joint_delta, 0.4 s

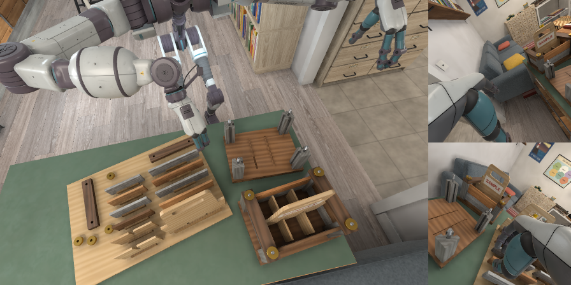R joints 140 51 -100 125 61 -74 76, 696 -123 898, 0 0 -100, 100 6 0, 23, tips 21 37 153, 33 81 154, 9 80 154. L joints 83 72 -13 110 72 -94 24, 679 498 1046, 0 0 -100, -100 -1 0, 119, tips 21 14 152, 30 -130 154, 6 -130 154. Torso joints 276. Camera 1088 -155 1523, -49 11 -86, 34 94 -7

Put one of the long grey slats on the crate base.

R467600481510470565420487t501506499i500496500m499497499 L499500499500499500500500 T501
